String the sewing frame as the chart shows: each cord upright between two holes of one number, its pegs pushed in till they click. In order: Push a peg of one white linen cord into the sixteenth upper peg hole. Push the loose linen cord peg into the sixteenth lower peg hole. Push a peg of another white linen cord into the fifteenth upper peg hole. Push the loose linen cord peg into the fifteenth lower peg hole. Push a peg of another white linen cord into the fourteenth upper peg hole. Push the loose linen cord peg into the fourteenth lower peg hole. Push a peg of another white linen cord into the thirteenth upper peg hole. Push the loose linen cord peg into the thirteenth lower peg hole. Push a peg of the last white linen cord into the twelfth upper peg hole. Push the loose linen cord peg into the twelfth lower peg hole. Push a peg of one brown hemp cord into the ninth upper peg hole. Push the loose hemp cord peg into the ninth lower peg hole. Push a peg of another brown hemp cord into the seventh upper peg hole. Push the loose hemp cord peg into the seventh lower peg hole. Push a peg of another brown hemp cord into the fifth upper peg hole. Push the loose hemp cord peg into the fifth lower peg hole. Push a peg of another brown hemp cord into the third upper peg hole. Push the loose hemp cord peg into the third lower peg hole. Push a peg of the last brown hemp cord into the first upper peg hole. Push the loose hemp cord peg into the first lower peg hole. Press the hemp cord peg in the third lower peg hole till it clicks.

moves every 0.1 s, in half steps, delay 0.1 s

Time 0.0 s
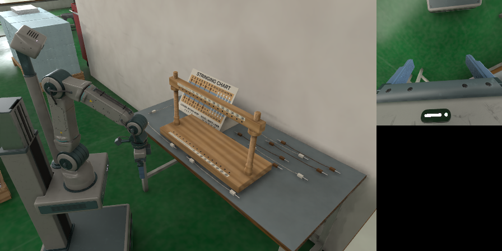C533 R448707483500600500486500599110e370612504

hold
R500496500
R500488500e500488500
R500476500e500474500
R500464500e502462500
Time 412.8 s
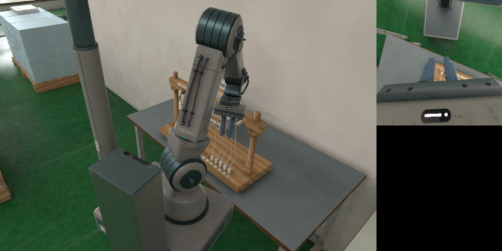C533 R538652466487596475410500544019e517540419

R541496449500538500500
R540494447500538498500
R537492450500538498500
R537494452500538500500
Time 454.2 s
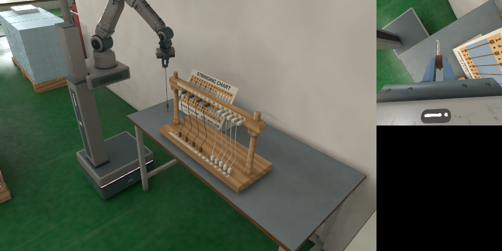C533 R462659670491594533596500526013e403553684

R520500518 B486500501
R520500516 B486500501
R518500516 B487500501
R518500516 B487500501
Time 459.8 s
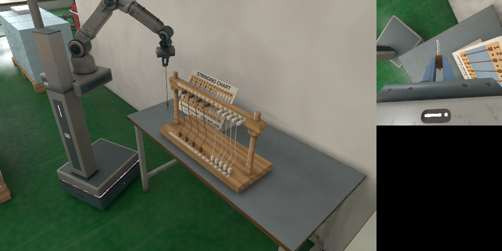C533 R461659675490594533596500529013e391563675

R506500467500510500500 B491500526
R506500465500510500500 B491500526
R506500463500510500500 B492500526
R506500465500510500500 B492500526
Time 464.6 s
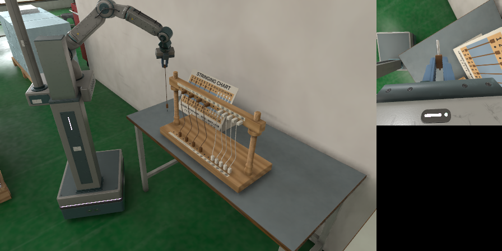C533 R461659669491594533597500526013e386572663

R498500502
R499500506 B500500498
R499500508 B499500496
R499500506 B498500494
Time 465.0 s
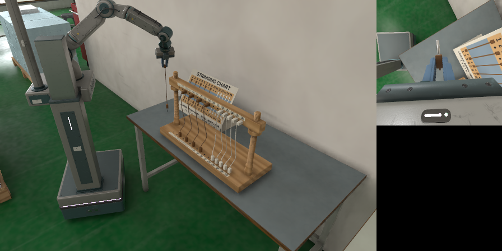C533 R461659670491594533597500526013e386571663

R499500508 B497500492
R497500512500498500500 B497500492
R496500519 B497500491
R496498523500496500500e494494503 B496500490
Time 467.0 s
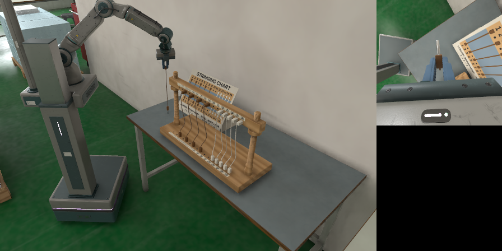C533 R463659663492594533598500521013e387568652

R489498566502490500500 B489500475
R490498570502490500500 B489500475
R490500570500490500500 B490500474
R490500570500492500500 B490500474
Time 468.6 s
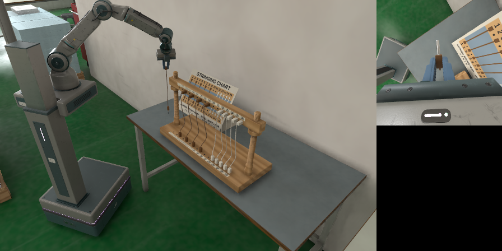C533 R464659662493594533598500521013e388568637

R489500566502490500500 B491500478
R489500564502492500500 B492500478
R491500561500492500500 B492500480
R491498559500492500500 B492500480
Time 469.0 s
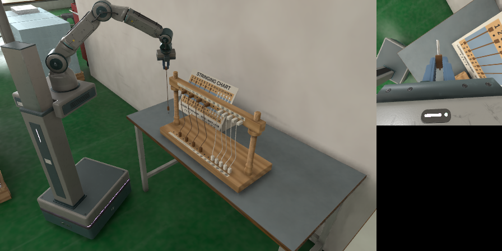C533 R464659662493594534598500521013e388569635

R490498557500492500500 B492500481
R490498553500492500500 B492500482
R492500551500492500500 B493500483
R491500549500492500500 B493500484
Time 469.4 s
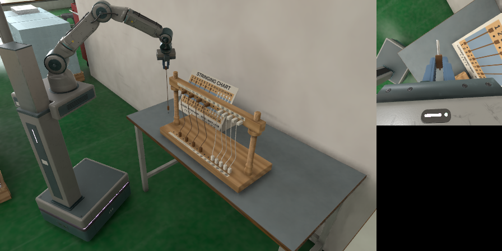C533 R463659662492594534598500522013e387570632

R491500547500494500500 B494500485
R493500545500494500500 B494500486
R493500541500494500500 B495500487
R492500537500494500500 B495500489
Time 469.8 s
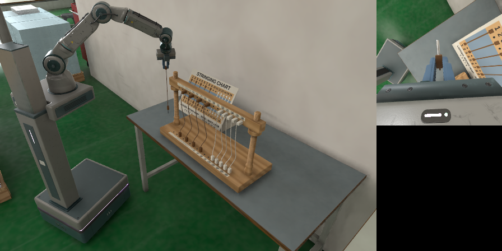C533 R463659663492594533598500522013e387570631

R492500535500494500500 B496500490
R494500533 B496500492
R495500527500496500500 B497500493
R494498523 B498500494
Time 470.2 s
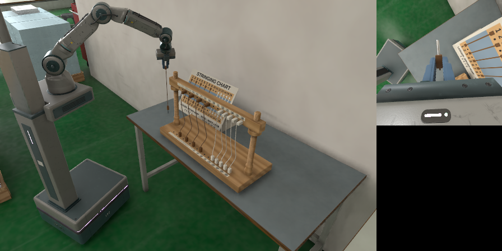C533 R463659665492594533597500523013e387571631

R496498519500496500500 B498500495
R496500517 B498500496
R497500512
R497498508
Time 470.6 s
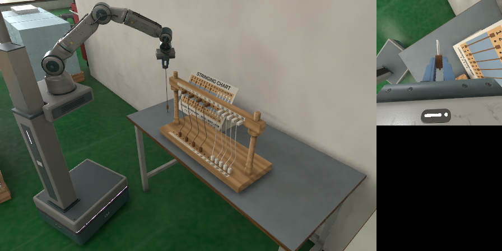C533 R462659666492594533597501523013e387571631

R497500508500498498500
R497500506
hold
hold
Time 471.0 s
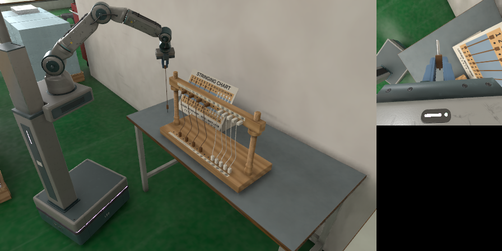C533 R462659667492594533597500524013e386571631

hold
hold
hold
hold
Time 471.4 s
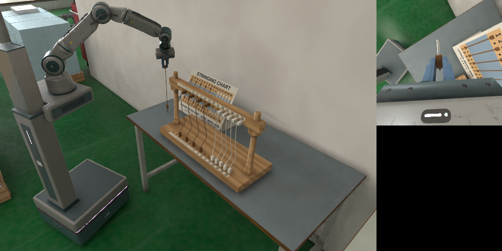C533 R462659667492594533597500524013e386571631

hold
R498500498
R497498492500502500500
R494498487
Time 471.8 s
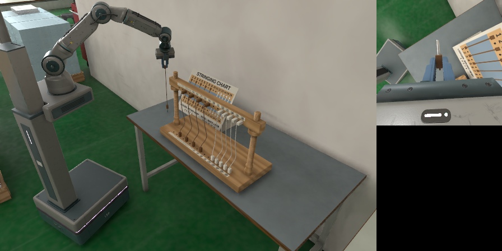C533 R461659667492594533597500524013e386570631

R490500481500504500500
R483500474500506500500
R478500468500508500500
R475500458500508500500
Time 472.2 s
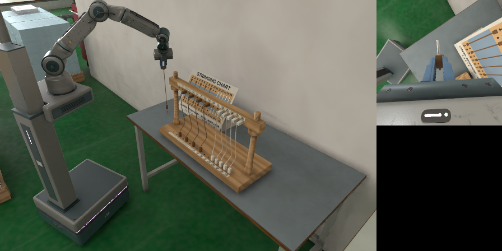C533 R458659661494594533598500520013e383567629

R473500453500508500500
R468500445500510500500
R465498440500512500500
R460500432500514500500
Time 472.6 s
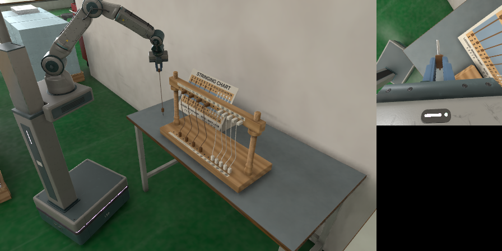C533 R453659652496594534599499514013e379562625

R460502426500516502500
R463500422500516502500
R467498421500516500500
R473500422500518500500
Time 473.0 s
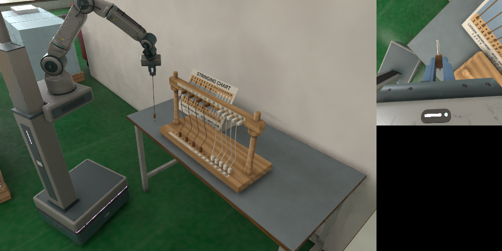C533 R445659636499594535600500503013e373556619

R479500424500518500500
R488500425498518502500
R498500424498518502500
R508500425500518500500
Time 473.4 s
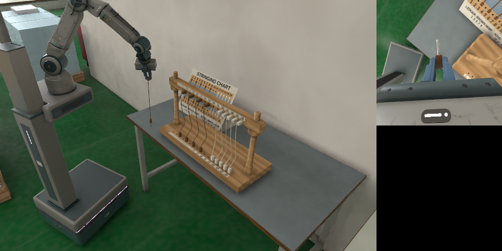C533 R442659618504594534599500488013e369553612

R516500426500520500500
R522500431500522500500
R529500436500524500500
R534502440500526498500
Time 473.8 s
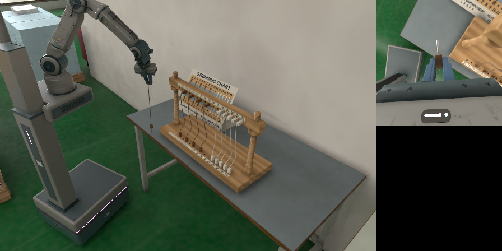C533 R446659603509594533596500472013e371555608

R534502448500526498500e516514478
R533502454498526500500
R534500460500528500500
R534500466500528500500
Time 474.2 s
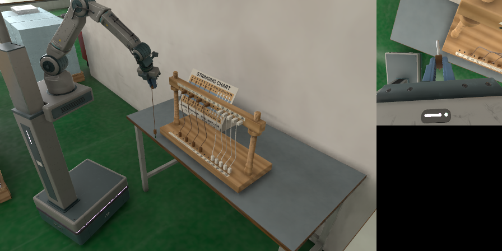C533 R453659594515594531590500456013e374557605

R532500466500528500500
R531500470500528500500
R529500473500526498500
R528500479498524498500
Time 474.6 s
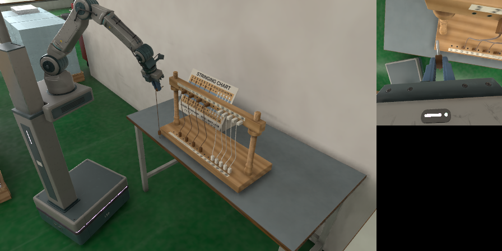C533 R460660587522594527578500437013e378561604

R526502481498522500500
R526502485500518500500
R527502489500516500500
R527502491500512498500
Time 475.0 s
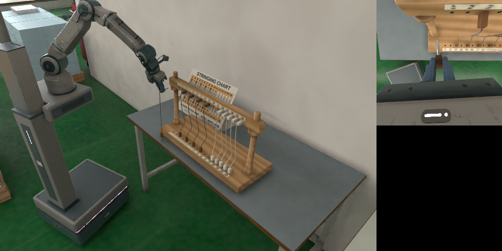C533 R466660583525594523568500427013e381564604

R526502495500508498500
R526500495500506500500
R522500498500504500500
R520500502500502500500
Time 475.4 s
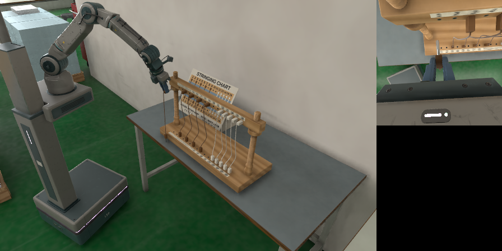C533 R471660583526594522565500424013e384567605

R517500506500502500500
R513500507
R509500507
R507498505
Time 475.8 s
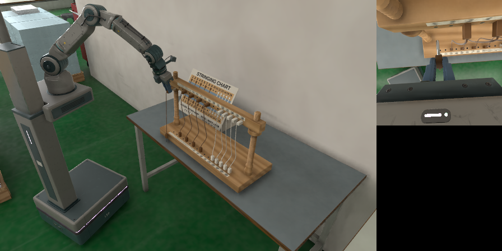C533 R474660584526594522564500423013e386568605

R505500506
R505500506
hold
hold
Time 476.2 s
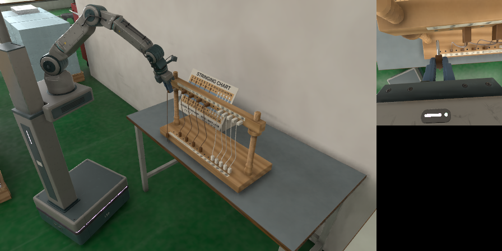C533 R475660585526594522564500423013e387569606

hold
R500500500
hold
hold
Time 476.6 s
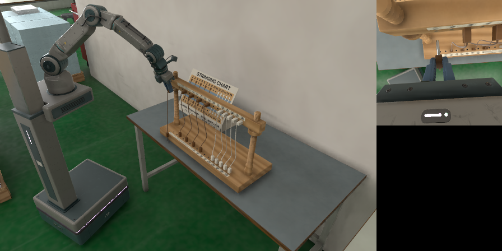C533 R475660585526594522564500423013e387569606

hold
hold
hold
hold
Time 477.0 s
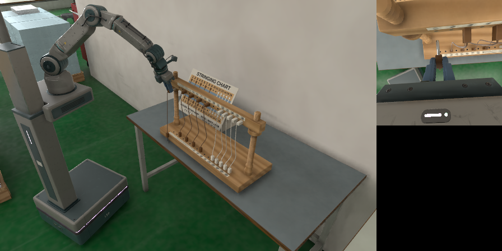C533 R475660585526594522564500423013e387569606

R500500502
R503500506
R505500508
R507500507
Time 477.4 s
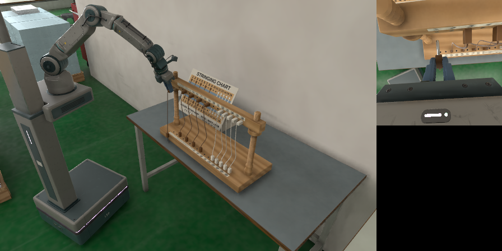C533 R476660586526594522564500423013e387569606

R507500505
R507500505
R507500505
R507500505
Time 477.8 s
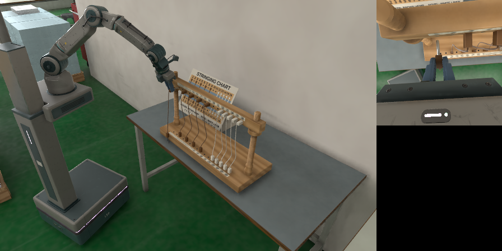C533 R477661587526594522564500423013e388570607

R506500503
R504498504
R504498504
R504498504
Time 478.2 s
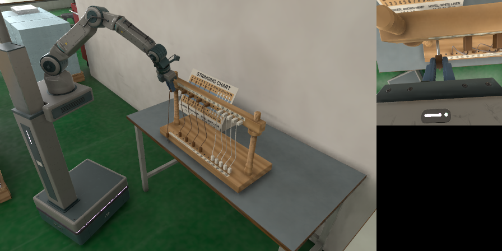C533 R478661588526594522564500423013e388571607

R506500503
R507500505
R509500507
R511498511
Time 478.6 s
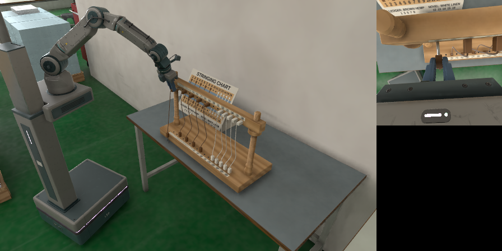C533 R479661588526594521564500423013e389572607

R511498511
R509498509
R509498511
R511498513
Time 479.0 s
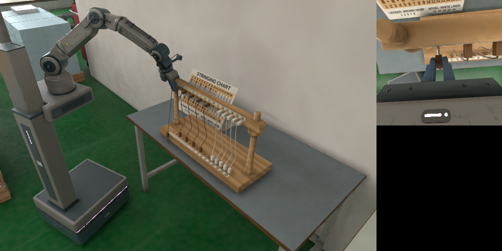C533 R481661590526594521564500423013e390573608

R511498513
R511498513502500498500
R513498513
R513498513
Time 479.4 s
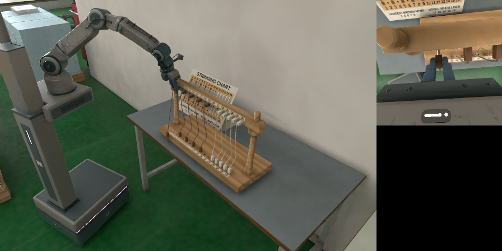C533 R482661591525594521564500423013e391574609

R513498513
R513498513
R511498511
hold
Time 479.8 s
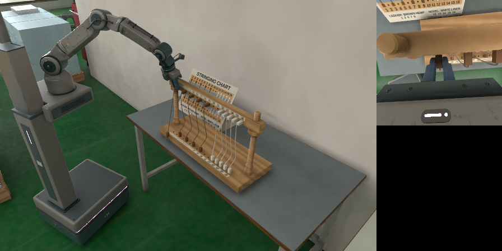C533 R484661592526594521564500423013e392575609

R505498506
R500498504
R498498500
R496498498
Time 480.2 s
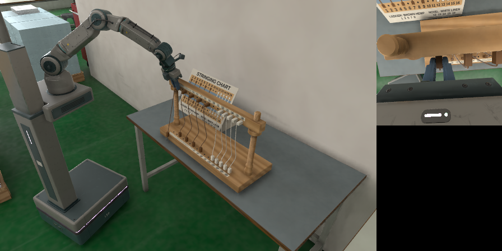C533 R484661592526594521564499423013e391575609

hold
R498498502
R500498502
hold
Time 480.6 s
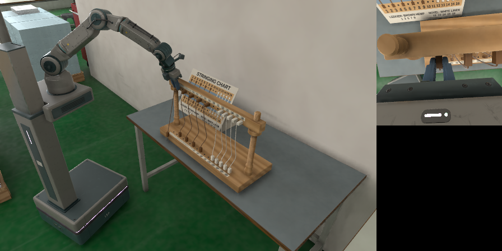C533 R484661592526594521564499423013e391575609

hold
R500498502500500500514
R500498502500500500507
R498500498
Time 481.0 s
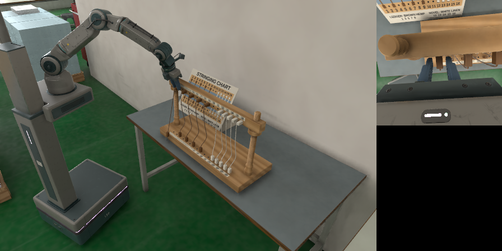C533 R484660593526594521564500423027e391575609

R495498494
R489494491
R483490488
R473494479502500498500
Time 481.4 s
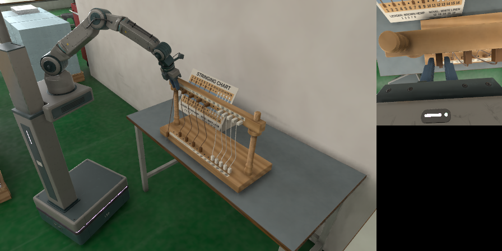C533 R483660592526594521564500423020e391574609

R467502472502500496500
R460516466504500496500
R460526464505500493500
R464540468507500493500
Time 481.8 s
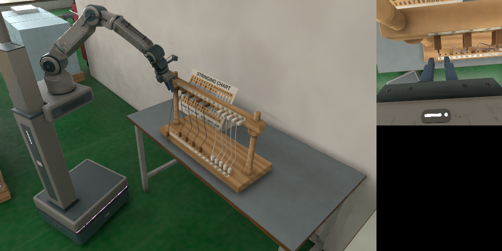C533 R475662584530592524564499423020e386569604

R471550473507500491500
R476560483507500491500
R480566486509500491500
R485570490509500489500
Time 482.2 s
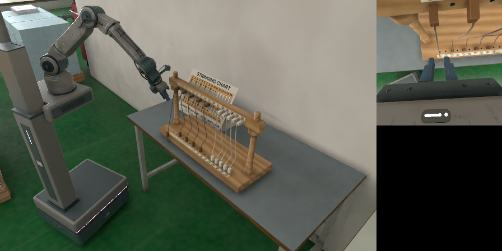C533 R470672580535589528564499423020e385569598

R485572490509500489500
R487570491511500489500e503532437
R489570491511500487500
R489570491512500485500
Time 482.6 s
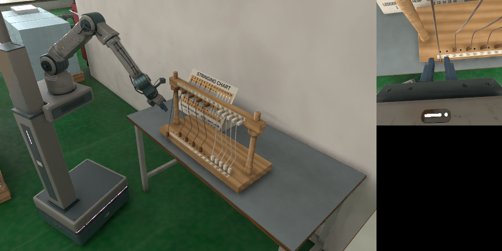C533 R467689578543583535564500423020e387577584

R491570495512500485500
R494570497512500485500
R496568496514500482500
R496566496514500482500
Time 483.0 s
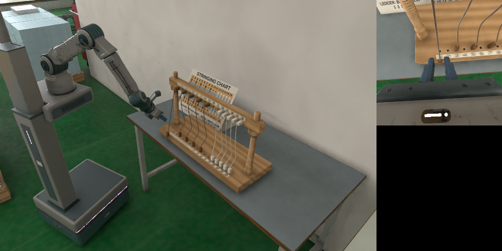C533 R465704577552574543564500423020e387589568

R494564497516500482500
R494562499516500480500
R496558498516500478500
R496550496516500480500
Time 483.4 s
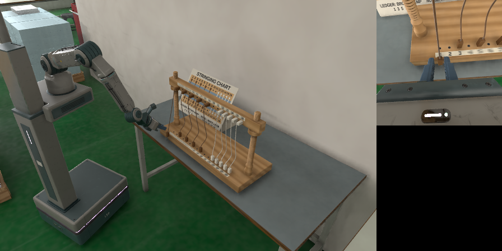C533 R465717577561561550564500423020e385605555

R496542496514500484500
R498530496511500489500
R498518498505500491500
R498508500
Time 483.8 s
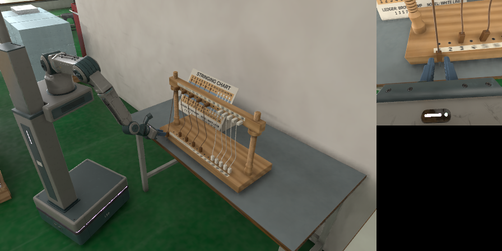C533 R464724576566551555564500423020e383615550

hold
hold
R500500500
R500500500502500500504
R502502500
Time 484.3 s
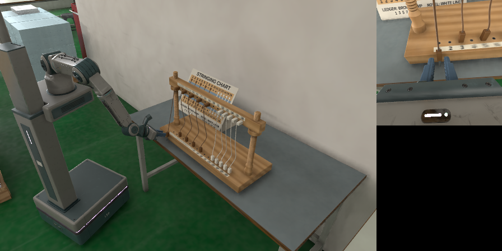C533 R464724576567550555564500423024e383617549

R504502502
R509506507
R511510511
R516512514
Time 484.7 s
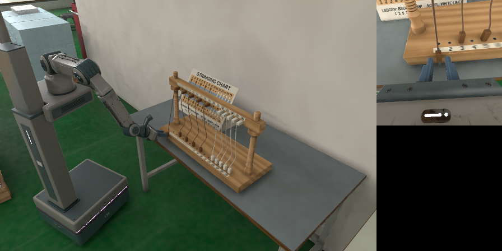C533 R465725577567550555564500423024e383618549

R518512514502500500500
R517512512
R513510513
R511508509
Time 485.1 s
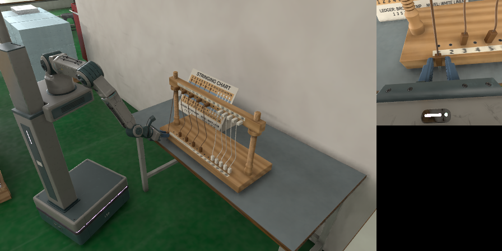C533 R469728580567549556564501423024e386622551

R507504505
R502502502
hold
hold
R498500502500500500476
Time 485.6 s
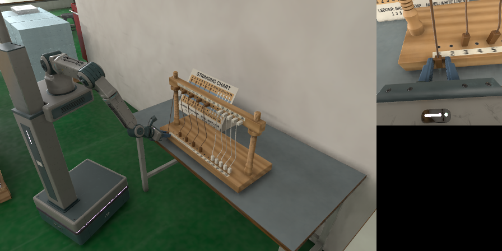C533 R470729581567549556564501423024e387623552

hold
R498498502
hold
R500494500502500498500
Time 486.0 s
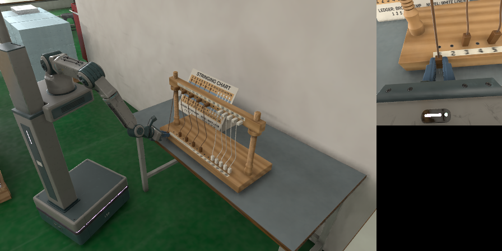C533 R469729581567549556564501423013e387623552

R502488500
R502478500503500494500
R502468500507500491500
R500460500509500489500
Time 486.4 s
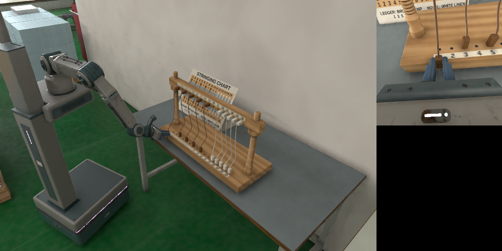C533 R470726581568547556564500423013e386622551

R500456500509500489500
R504462504509500489500
R509470507507500491500
R515482512503500494500
